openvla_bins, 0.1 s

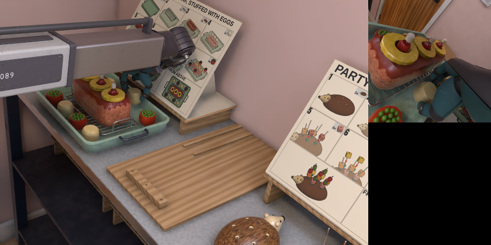R -148 -86 1388, -16 80 58, -89 -37 27, 39, tips 15 19 122, 24 73 123, 6 73 123, -8 28 64, -17 31 56. Base. Camera 731, 12 -85 -52

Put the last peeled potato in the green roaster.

128 131 130 128 128 128 67 128 125 129 128 129 128 128 130 128 128 128 128 128 128 128 128 128 128
